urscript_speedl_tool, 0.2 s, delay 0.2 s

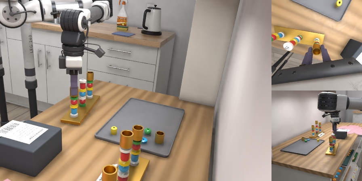R -178 321 760, 1 100 0, 25 0 -97, 27. Base. Camera 436, 3 37 93, 100 -9 0

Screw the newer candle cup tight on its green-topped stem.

speedl(in_tool([0.000, 0.000, 0.000, 0.01, 0.01, -0.21]), a=5)
rq_move(215)
set_base([0.000, 0.000, 0.00])
